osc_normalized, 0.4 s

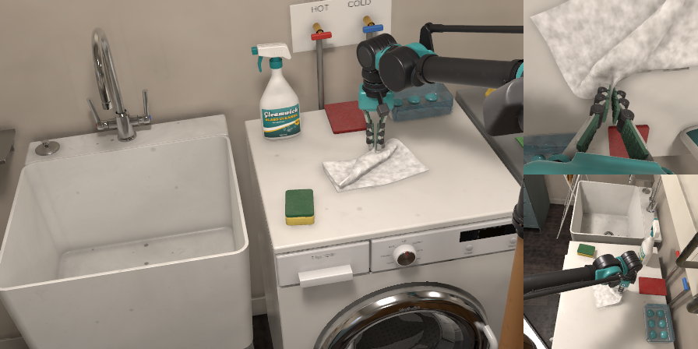R 488 710 876, 0 1 -100, -47 88 1, 5. Camera -796 -5 1854, 61 53 -59, 60 -79 -9

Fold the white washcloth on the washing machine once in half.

[-0.008, -0.090, 0.233, 0.130, -0.008, -0.392, 1.00]
